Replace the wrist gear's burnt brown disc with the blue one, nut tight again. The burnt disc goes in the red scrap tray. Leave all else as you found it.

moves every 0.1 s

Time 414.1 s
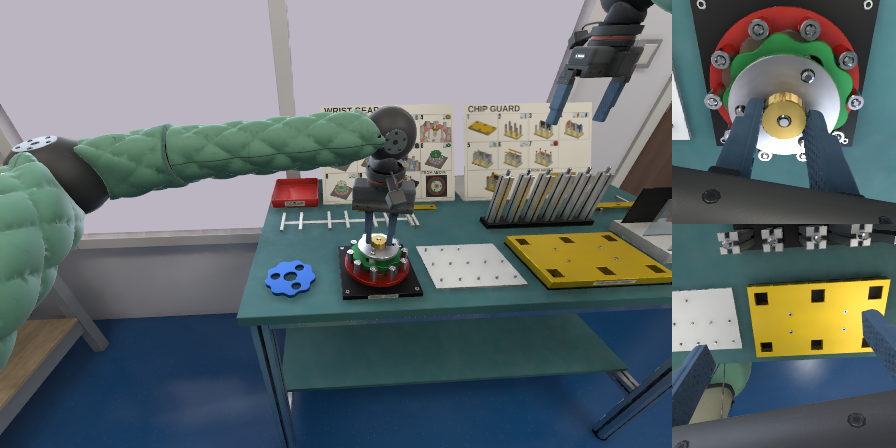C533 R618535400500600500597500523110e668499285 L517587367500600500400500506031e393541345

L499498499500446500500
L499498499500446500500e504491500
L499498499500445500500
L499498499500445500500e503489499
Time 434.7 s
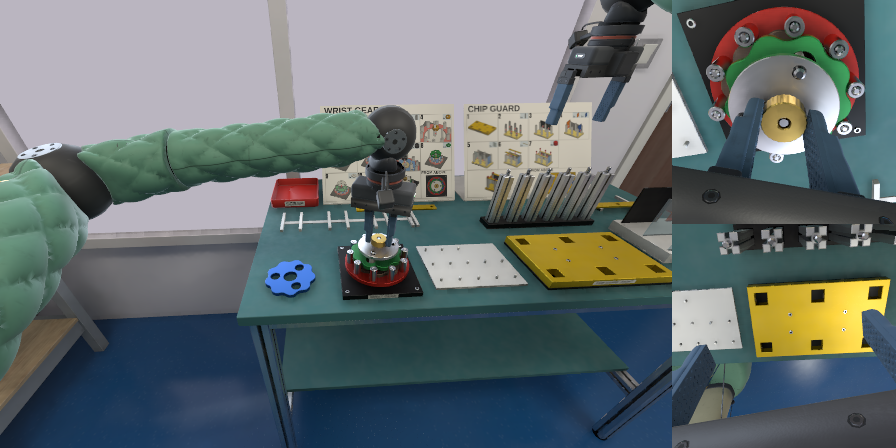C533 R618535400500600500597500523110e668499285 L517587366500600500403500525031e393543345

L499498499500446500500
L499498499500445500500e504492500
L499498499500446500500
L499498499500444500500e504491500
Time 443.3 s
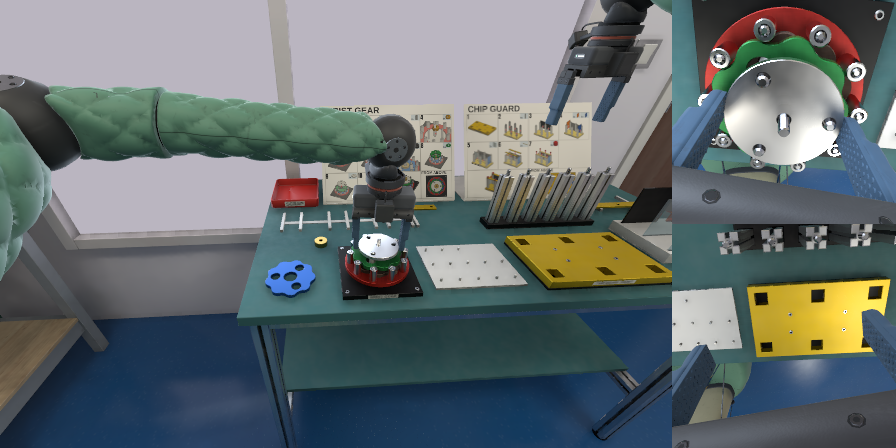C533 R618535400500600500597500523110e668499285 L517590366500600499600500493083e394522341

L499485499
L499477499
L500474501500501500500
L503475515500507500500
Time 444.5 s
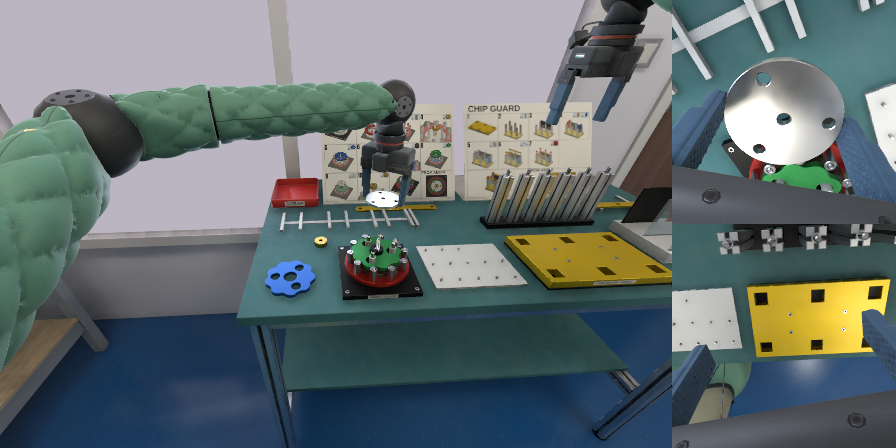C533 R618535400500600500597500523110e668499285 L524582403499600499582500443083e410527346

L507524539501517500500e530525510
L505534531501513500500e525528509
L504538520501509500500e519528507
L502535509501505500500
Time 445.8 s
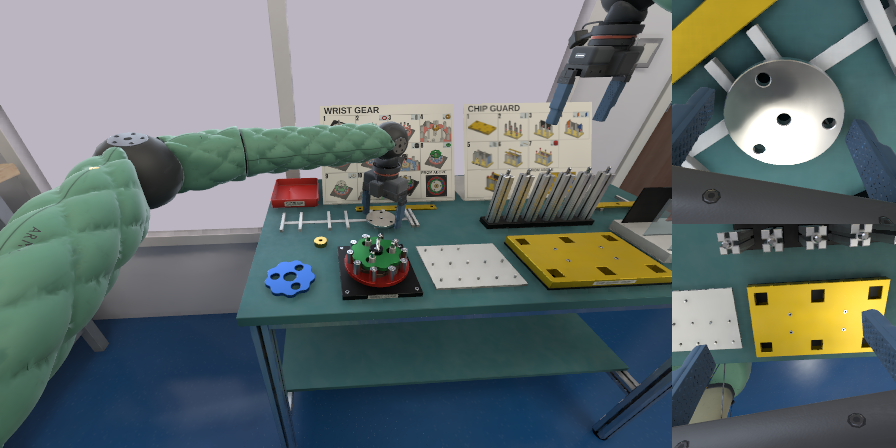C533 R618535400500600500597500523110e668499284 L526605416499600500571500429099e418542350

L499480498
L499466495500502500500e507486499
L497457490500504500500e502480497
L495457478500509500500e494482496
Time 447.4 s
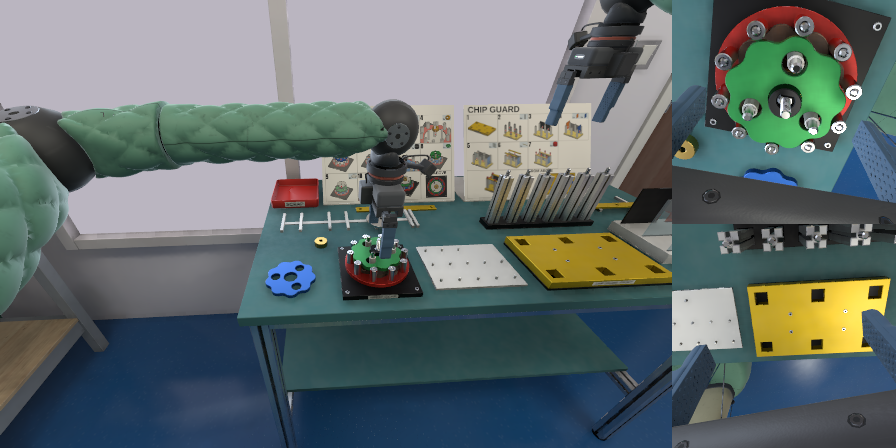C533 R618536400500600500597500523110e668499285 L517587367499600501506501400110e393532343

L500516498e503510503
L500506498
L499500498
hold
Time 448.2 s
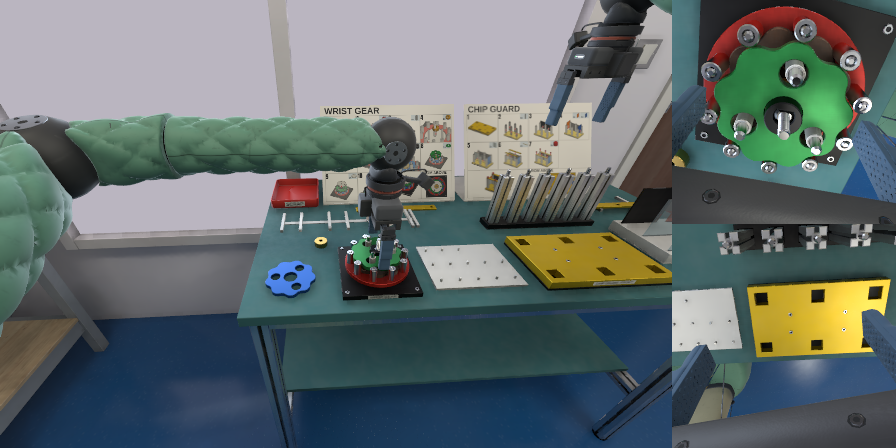C533 R618536400500600500597500523110e668499285 L517592366499600500506500400110e393534343

L499503499
L499503499
L499503499
L499503499
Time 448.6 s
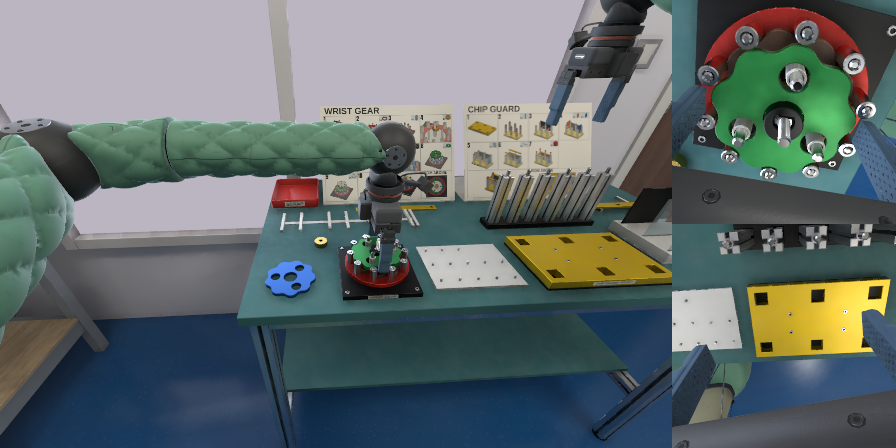C533 R618536400500600500597500523110e668499285 L517594367499600500506500400110e393535344

L499503499
L500503499
hold
hold
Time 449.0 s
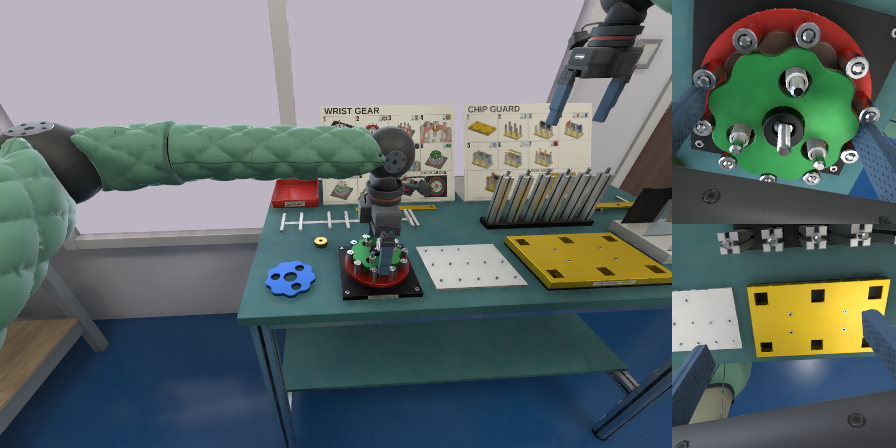C533 R618536400500600500597500523110e668499285 L517595367499600500506500400110e393536344

L499499499500500499482
hold
hold
hold
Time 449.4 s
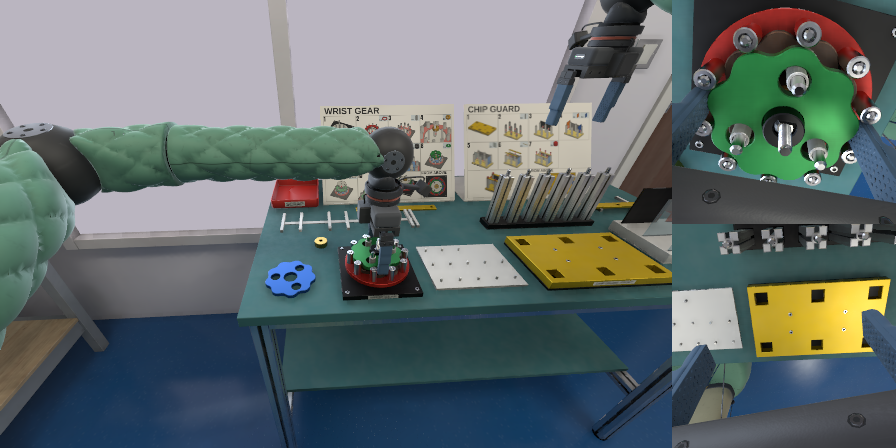C533 R618536400500600500597500523110e668499285 L517595367500600500506500400105e393537344

hold
hold
L500492498
L499485498
L499480499
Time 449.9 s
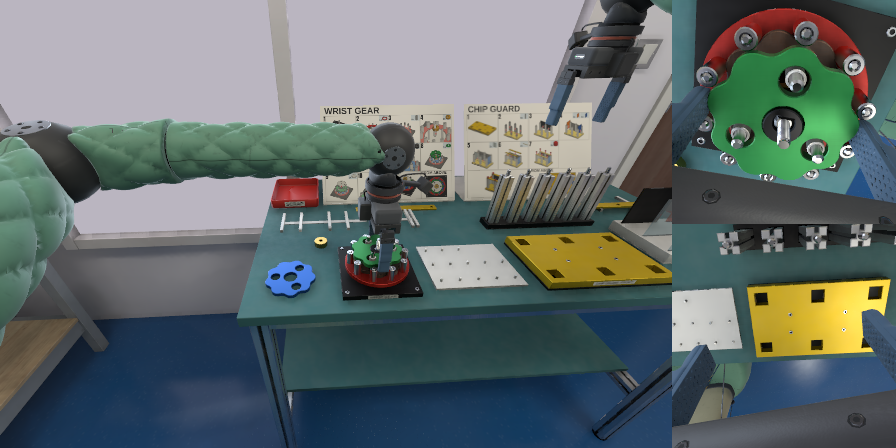C533 R618536400500600500597500523110e668499285 L517593366500600500506500400105e393536343

L499477499
L500473499e506487499
L499472502
L493475515
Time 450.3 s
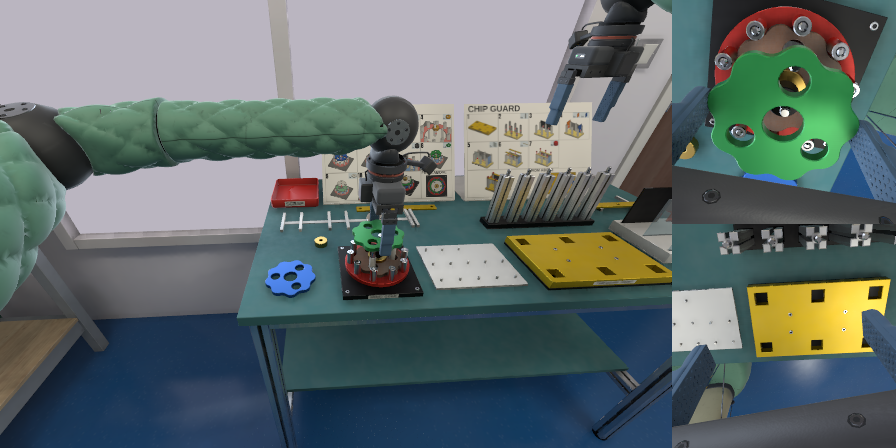C533 R618535400500600500597500523110e668499285 L517582367500600500506500400105e393529342

L487480531
L483490541
L481499545e501506502
L480504547e503508503
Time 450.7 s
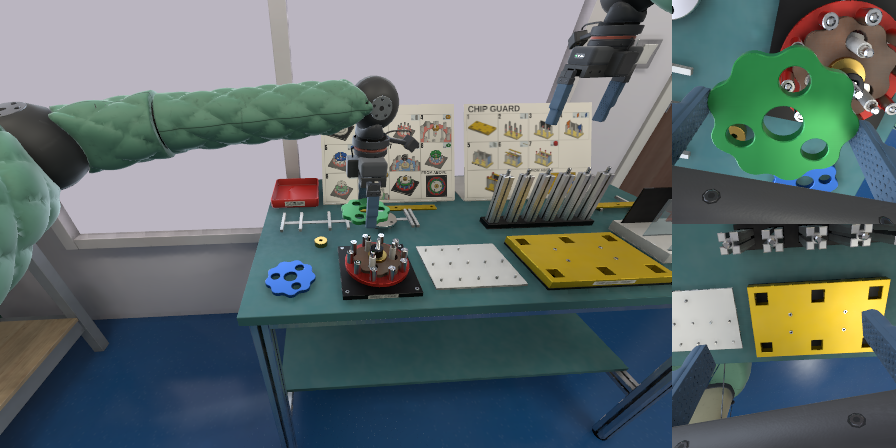C533 R618536400500600500597500523110e668499285 L511579384500600499506499400105e391530342

L481505546e506509504
L481507546e508511505
L481509546e510512506
L482516543
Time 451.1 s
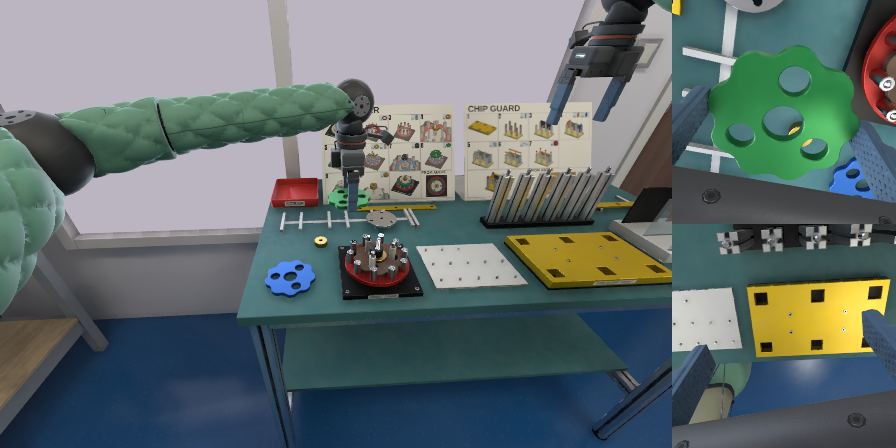C533 R619535400500600500597500523110e668499285 L503582404500600499506499400105e392533343

L485525537
L488534529501500501500
L493538517e509523506
L496533507e506518504
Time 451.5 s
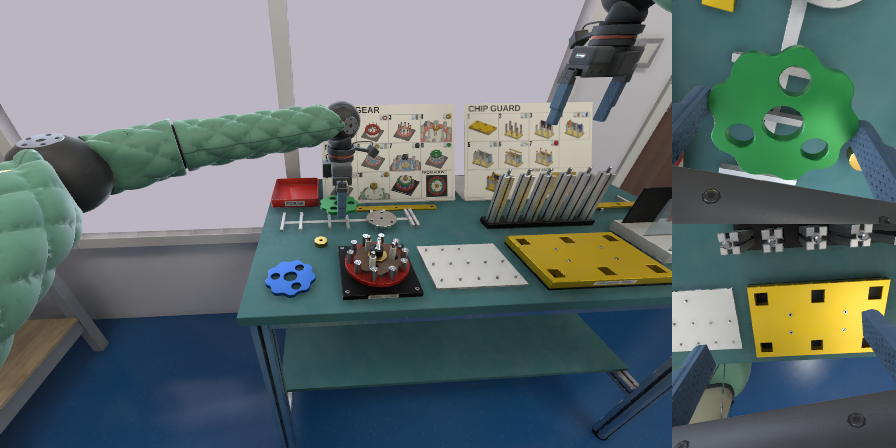C533 R619535400500600500597500523110e668499284 L498596417499600499506499400105e394541344

L498525501
L499515499
L500508498500500500510
hold
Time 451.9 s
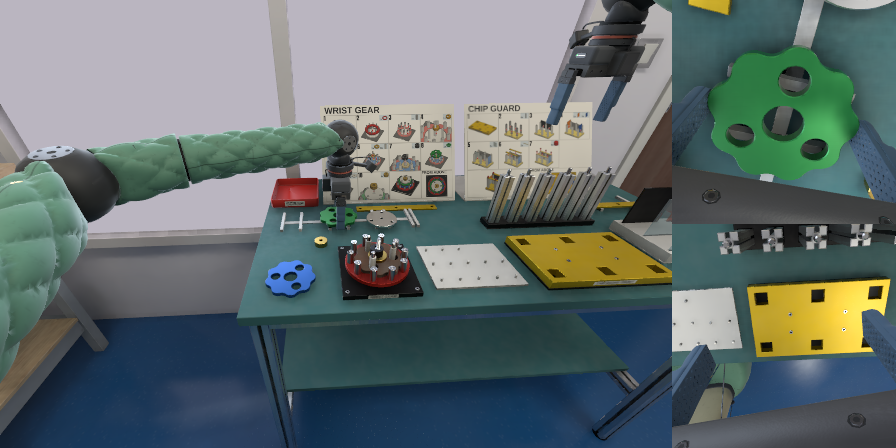C533 R619535400500600500597500523110e668499284 L497604418499600500506500400105e394545345

L500500499
hold
hold
hold
L499491499
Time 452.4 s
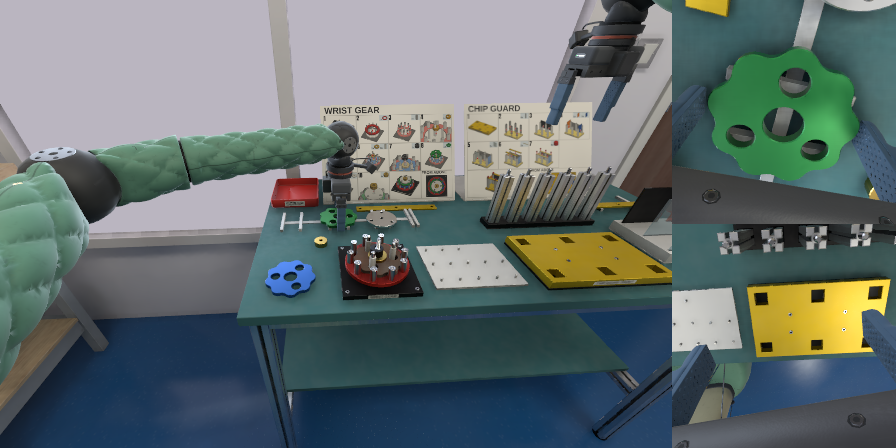C533 R619535400500600500597500523110e668499284 L497605418499600500506500400110e394546345

L499481498
L500467496
L502458491e505482499
L507456481e504479498
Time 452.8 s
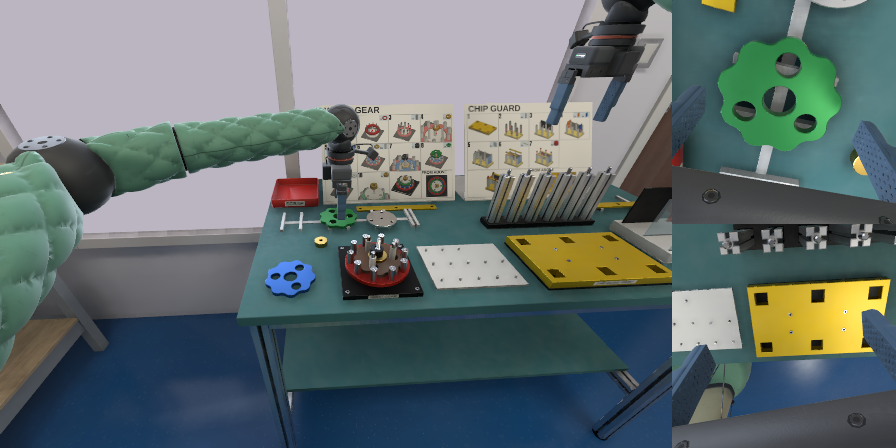C533 R619535400500600500597500523110e668499284 L498593416499600500506500400110e394540344

L511462469500500500460e503482498
L515474460500500500460e501488498
L517484454500500500460e501493499
L519490451500500500460e502497500
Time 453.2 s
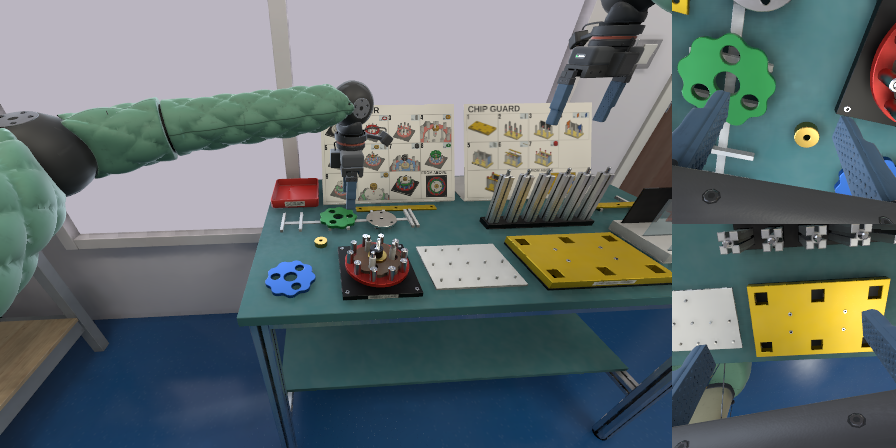C533 R619536400500600500597500523110e668499285 L504581401499600501506501400070e392532342

L519492451500500499467e505497501
L519493451e506496501
L518494451499500500500e508497502
L518498452e510499503
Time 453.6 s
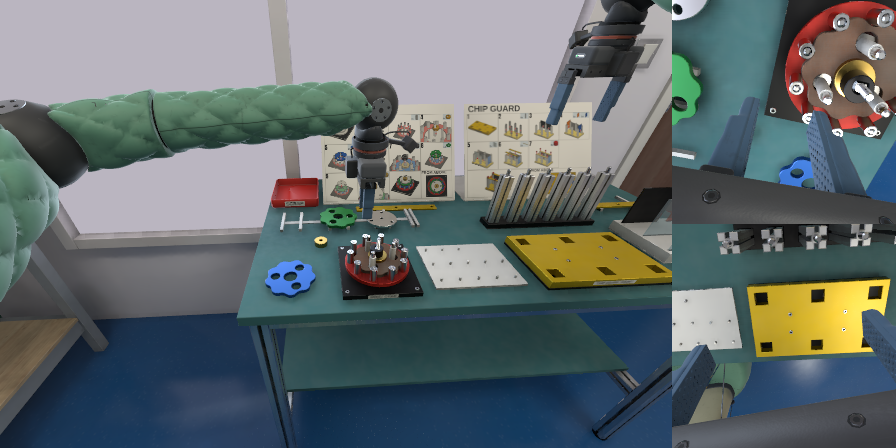C533 R619535400500600500597500523110e668499285 L512579380499600501507501400037e392529342

L518505454e511502504
L512516469e508510505
L505525484e507517506
L500523495e504517505
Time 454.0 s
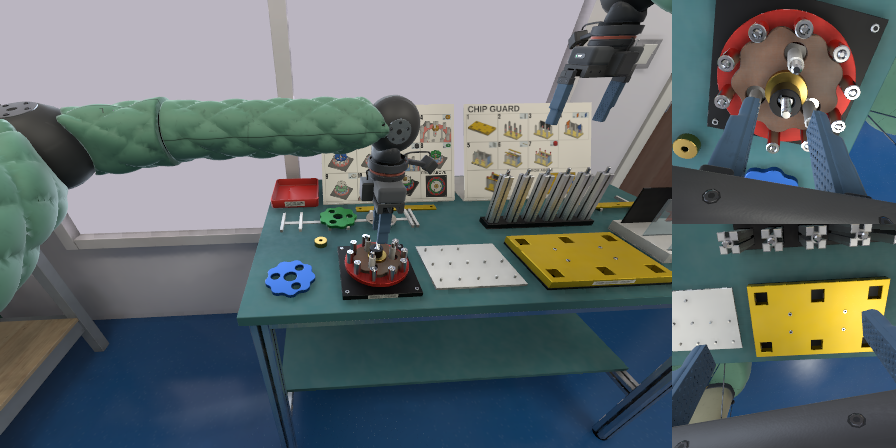C533 R618535400500600500597500523110e668499285 L518585367499600500506501400037e394531343

L500515498e502511503
L500505498e502506502
L500500498
L499498499
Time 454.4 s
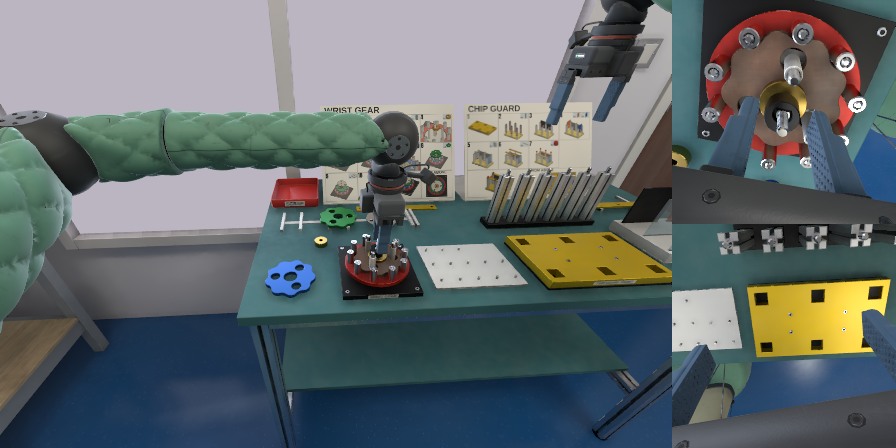C533 R618535400500600500597500523110e668499285 L518589366499600500507500400037e394533343

hold
hold
hold
L500500499
L500502499
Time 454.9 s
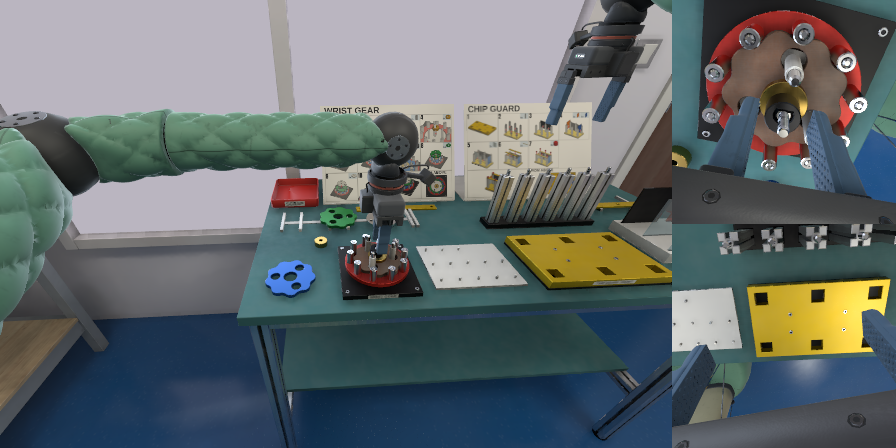C533 R618535400500600500597500523110e668499285 L518590367499600500507500400037e394533343

L499503499
L499504499
L499504499
L499504499
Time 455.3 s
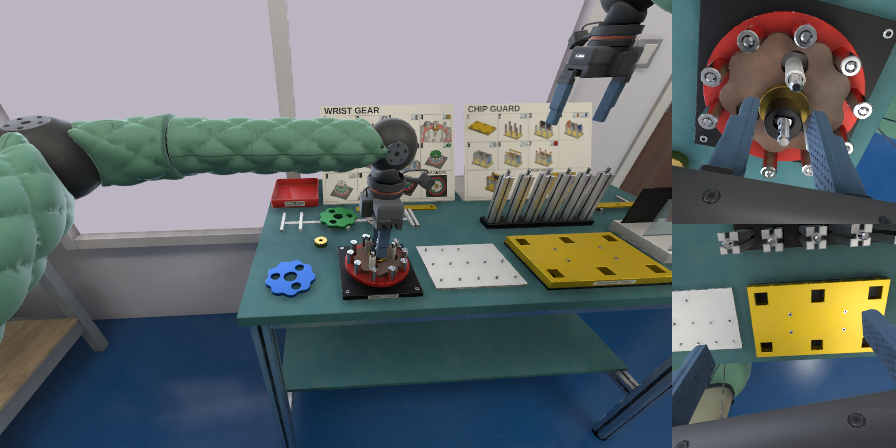C533 R618535400500600500597500523110e668499285 L518592367499600500507500400037e394534344

L499504498
L500504498
L500503499
hold
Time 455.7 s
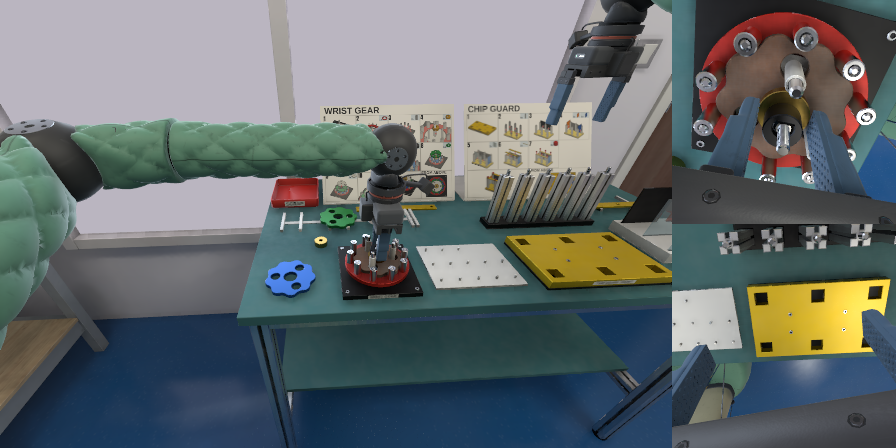C533 R618535400500600500597500523110e668499285 L518594367499600500507500400037e394536344

hold
L499498499500500500478
hold
hold
hold
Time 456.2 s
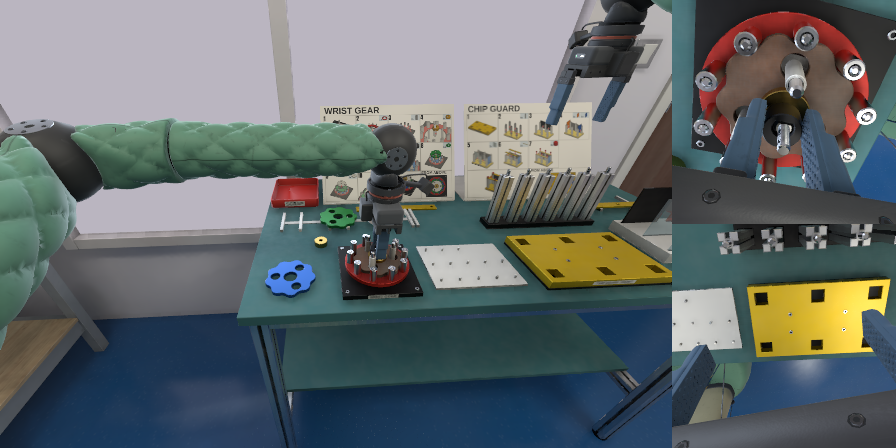C533 R618535400500600500597500523110e668499285 L518594367499600500507500400027e394536344

hold
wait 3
L499492499
L499485499
L499479499
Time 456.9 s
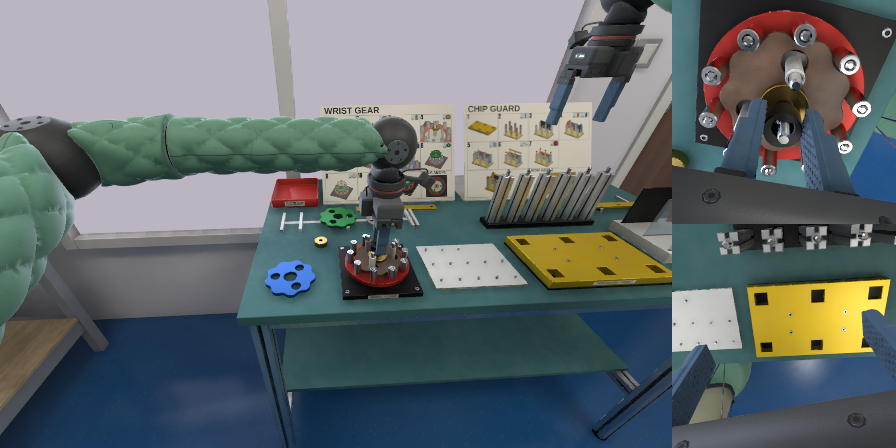C533 R618535400500600500597500523110e668499285 L518590367499600500507500400027e394534344

L499476499
L498471499
L492469500e498485496
L475475504
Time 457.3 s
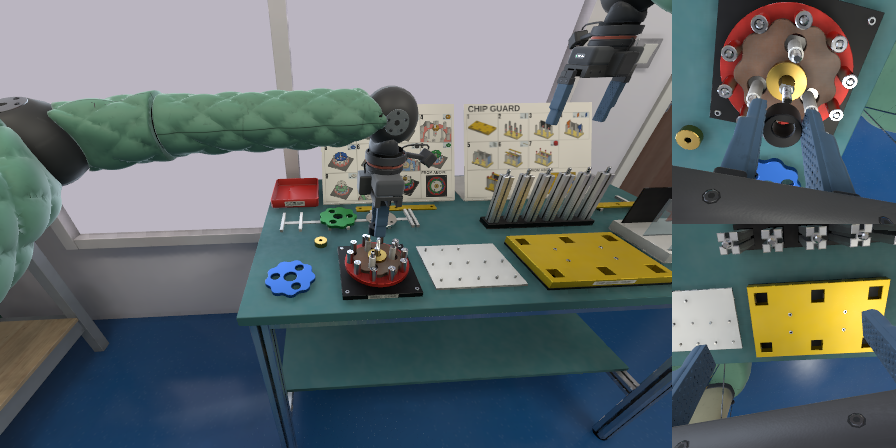C533 R618535400500600500597500523110e668499285 L516580367499600500506500400027e393528342

L458483508
L449495510
L451506510e462511486
L464523507e473516491
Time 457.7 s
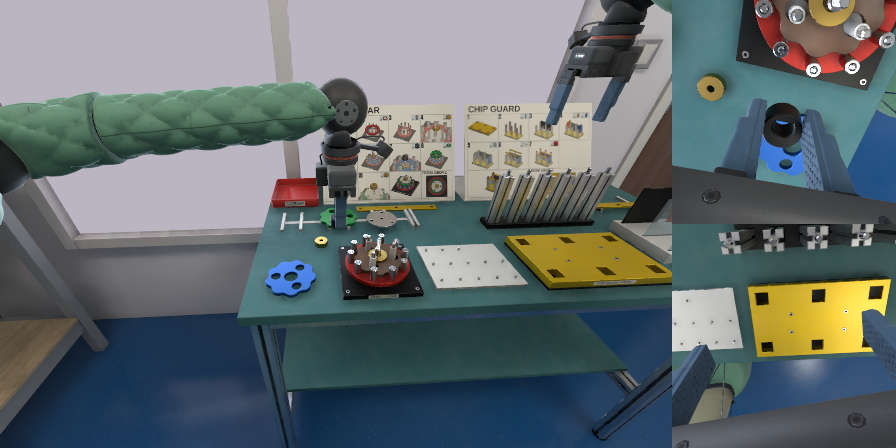C533 R619535400500600500597500523110e668499285 L495579372500600500507500400027e377530335

L478538504
L491545501
L497546499
L499538499e500523504
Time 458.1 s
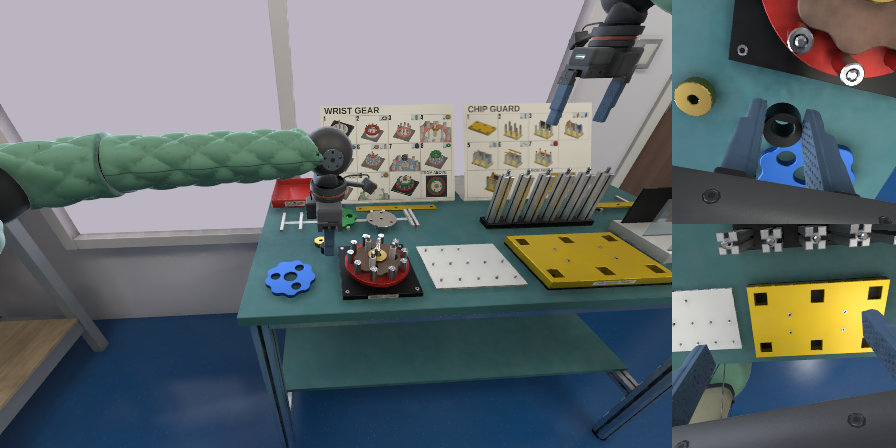C533 R619536400500600500597500523110e668499285 L491599372499600500507500400027e371540335

L499526499e501516503
L499516498e503511503
L499510498500500500513
hold
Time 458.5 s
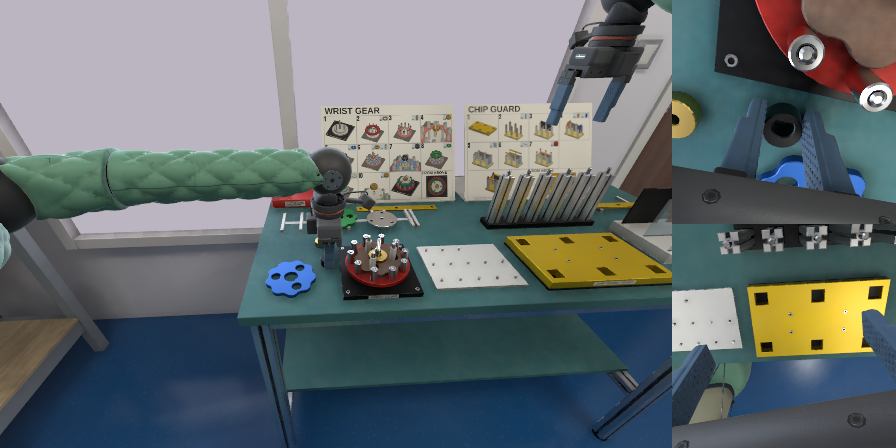C533 R619535400500600500597500523110e668499285 L491606372499600500507500400027e371544335

hold
hold
hold
hold
L500491499
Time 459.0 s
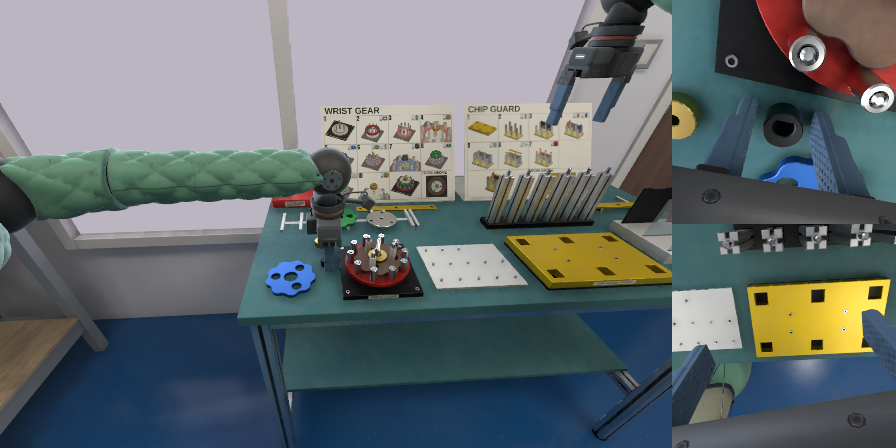C533 R619536400500600500597500523110e668499285 L491606372499600500507500400040e371544335

L500482499
L500472499
L499466499
L499463499e503483499
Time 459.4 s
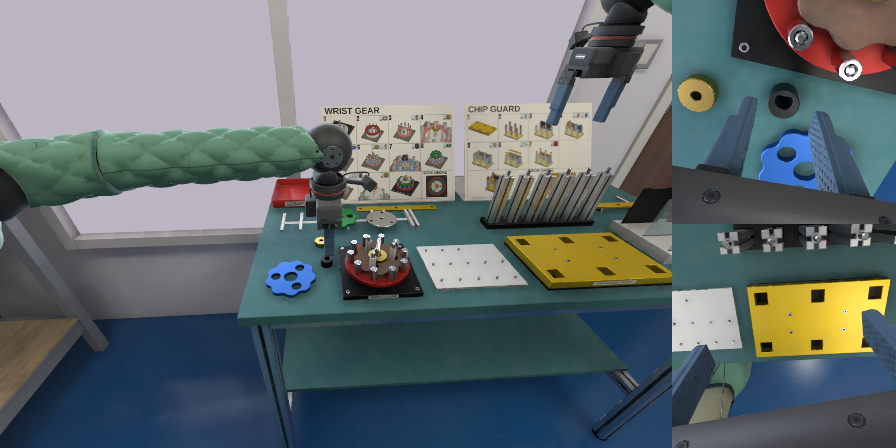C533 R619536400500600500597500523110e668499285 L491593372499600500507500400040e371540335

L500464498e504482499
L505462498e509481501
L513461496500500500509
L529473492
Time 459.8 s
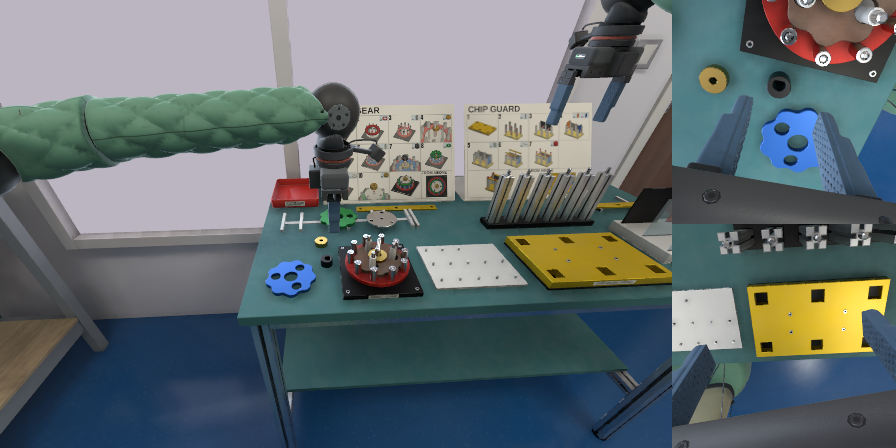C533 R619535400500600500597500523110e668499285 L496578372499600500507500400049e374530334

L544487489
L550501488
L549510488e545503518
L532521491e531509513
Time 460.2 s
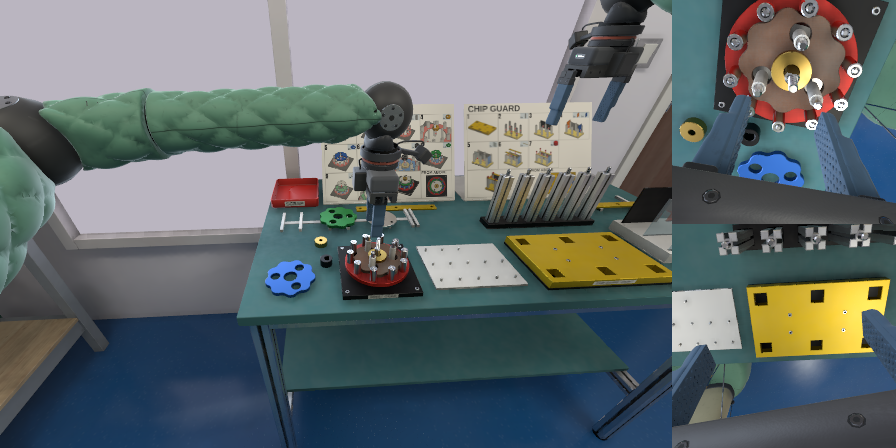C533 R619536400500600500597500523110e668499285 L516580367499600500506500400049e391528341

L514527496e516516509
L503524498
L500515499
L500507498
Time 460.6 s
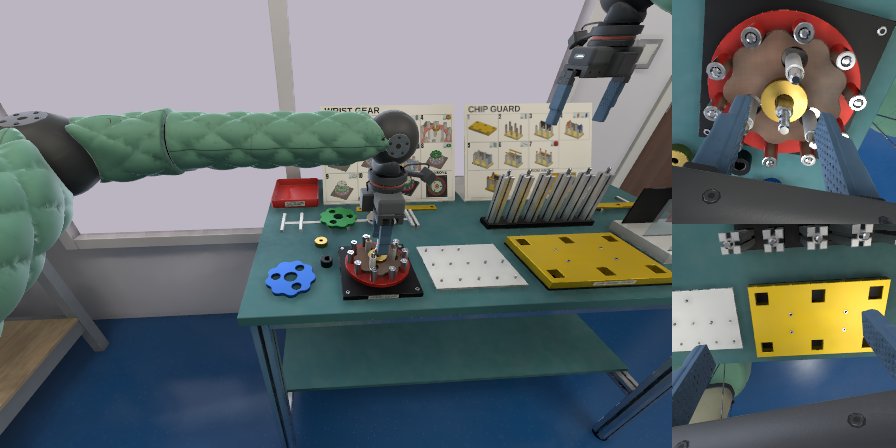C533 R618535400500600500597500523110e668499285 L518589367499600500507500400049e394533343

hold
hold
hold
hold
L498500499
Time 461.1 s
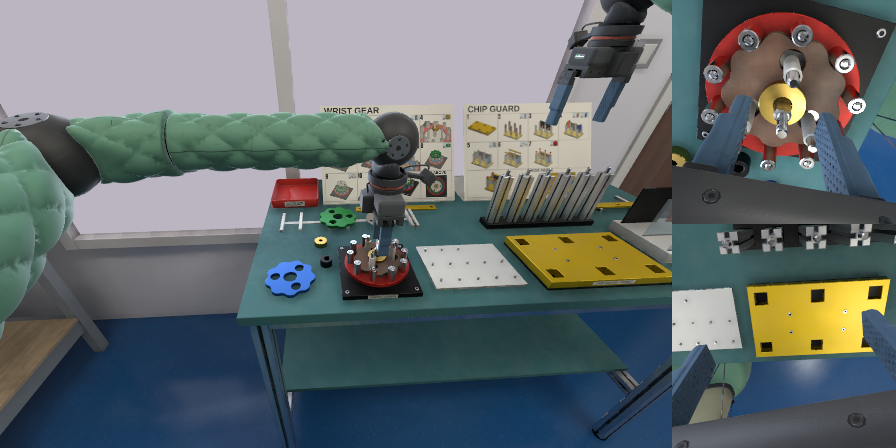C533 R618536400500600500597500523110e668499285 L518590367499600500507500400049e394533344

L499502499
L499504499
L499504499
L499504499
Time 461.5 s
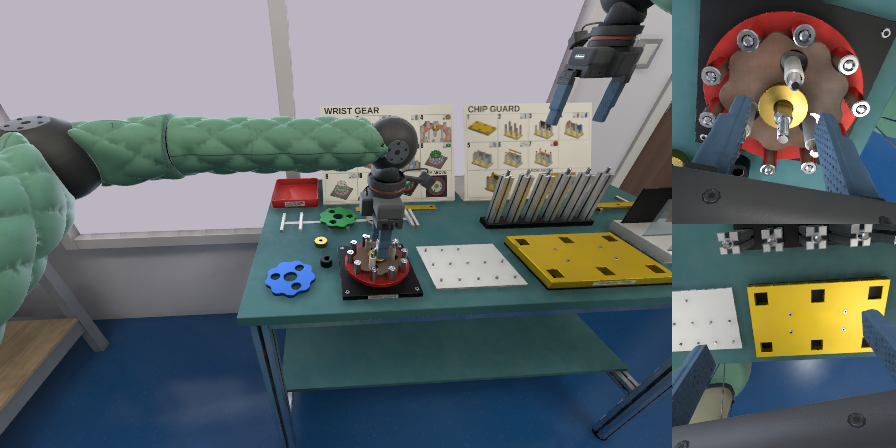C533 R618536400500600500597500523110e668499285 L518592367499600500507500400049e394535344

L500504499
L500504499
L499503499
L499503499
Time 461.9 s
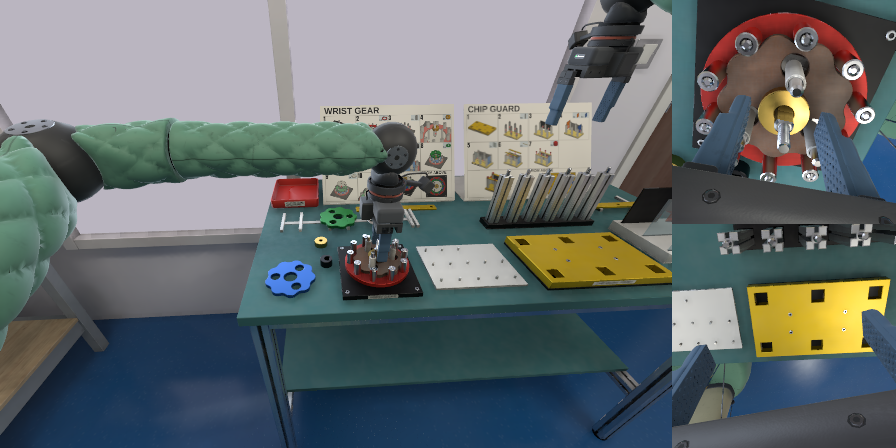C533 R618536400500600500597500523110e668499285 L518594367499600500507500400049e394536344

L499504498
L499504498
L499504499
L500503499
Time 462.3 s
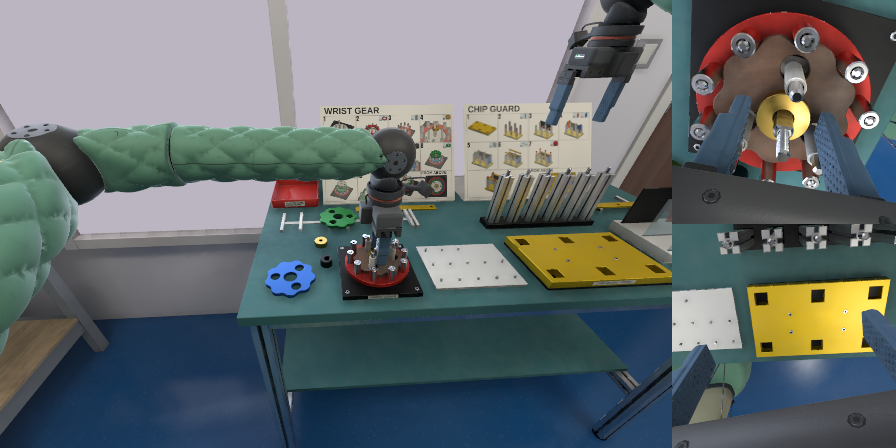C533 R618536400500600500597500523110e668499285 L518596367499600500507500400049e394537344

L500503499
hold
hold
L499498499501500500478
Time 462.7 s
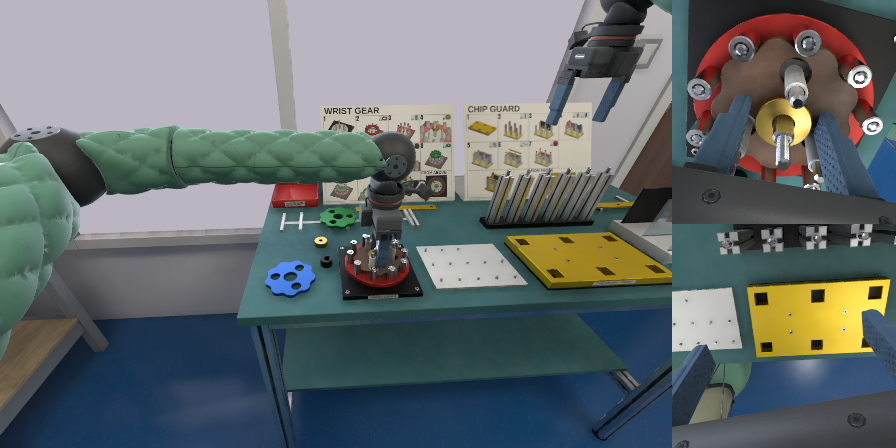C533 R618536400500600500597500523110e668499285 L518597367499600500507500400049e394538344

hold
hold
hold
hold
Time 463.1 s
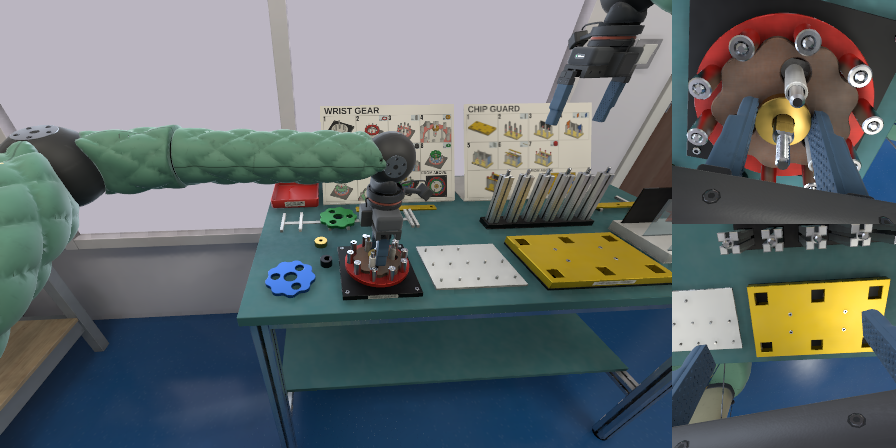C533 R618536400500600500597500523110e668499285 L518597367499600500507500400039e394538344

hold
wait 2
L500492499
L500486499
L499481499e502491499
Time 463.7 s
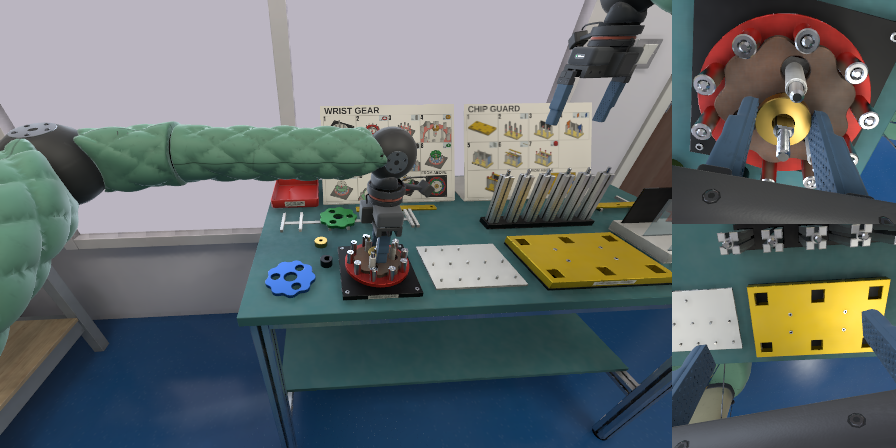C533 R618536400500600500597500523110e668499285 L518595367499600500507500400039e394536344

L499478499
L499476498
L500475500
L504472507
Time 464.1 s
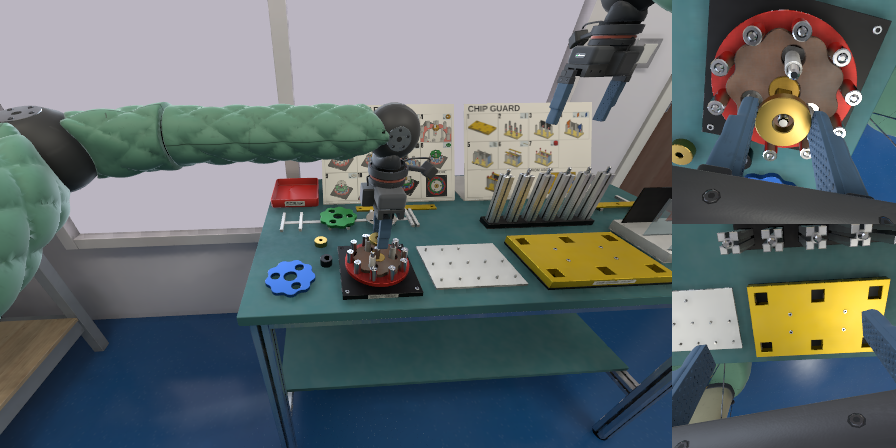C533 R618535400500600500597500523110e668499285 L518585367499600501506501400039e394531343

L509472515
L517480528e525494506
L523493539e536502510
L526501544e539508511
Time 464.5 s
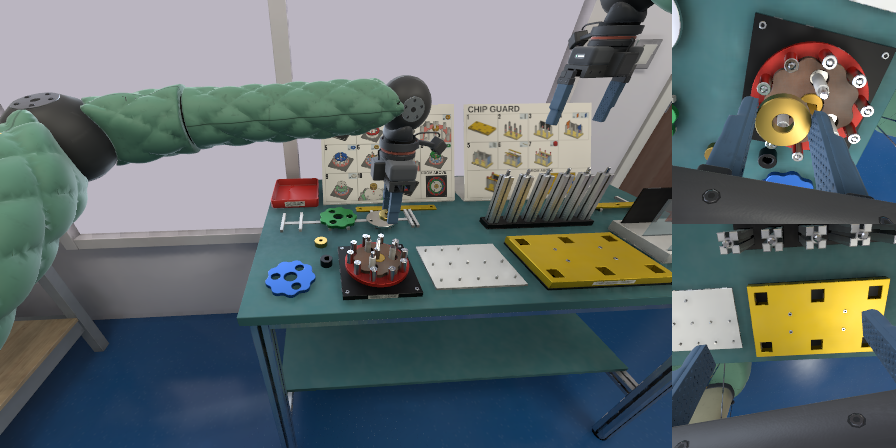C533 R619535400500600500597500523110e668499285 L525578379499600500507500400039e403528345

L526505544e540510510
L525505544e542510509
L525505543e545511508
L526506544e548512507
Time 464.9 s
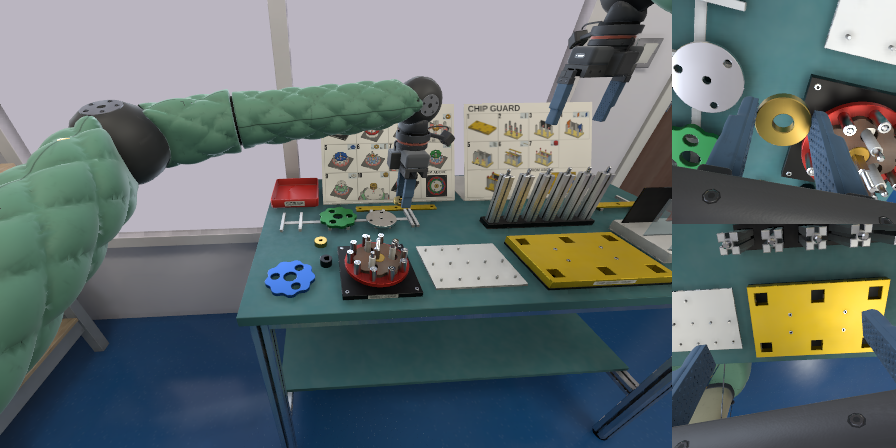C533 R618535400500600500597500523110e668499284 L536580398499600499507499400039e420530348

L525508543e550513506
L523515541e550517505
L521524537e547522503
L515533527e538526503
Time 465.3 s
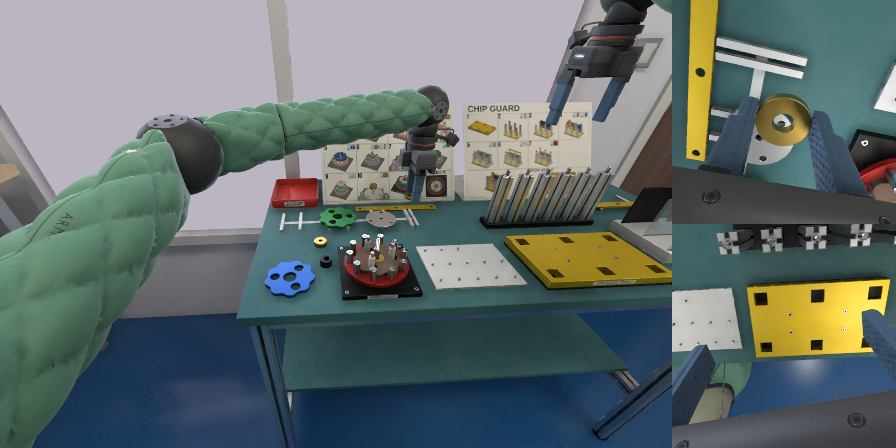C533 R618536400500600500597500523110e667499284 L546587416499600499506499400039e438536350

L510538517e528526502
L504534508
L501525502
L499517499
